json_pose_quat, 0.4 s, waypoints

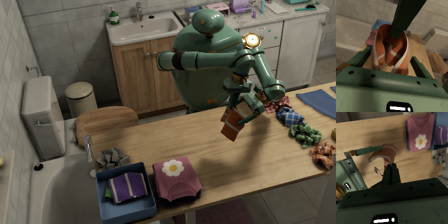R 591 -75 323, 11 -26 -96, 4 -96 26, 2. L 583 -55 262, 3 -92 -40, -100 -3 0, 110. Base. Camera 1690 -587 1243, -77 16 -62, 26 96 -7
{"right": {"position": [0.591, -0.075, 0.323], "rotation": [0.131, 0.990, 0.029, 0.053], "gripper": 0.002}, "left": {"position": [0.583, -0.055, 0.262], "rotation": [0.382, 0.601, -0.581, 0.394], "gripper": 0.110}, "base": [0.000, 0.000, 0.000]}

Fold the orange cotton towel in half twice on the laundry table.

{"right": {"gripper": 0.004}, "left": {"position": [0.591, -0.051, 0.262], "rotation": [0.384, 0.601, -0.579, 0.394], "gripper": 0.100}}
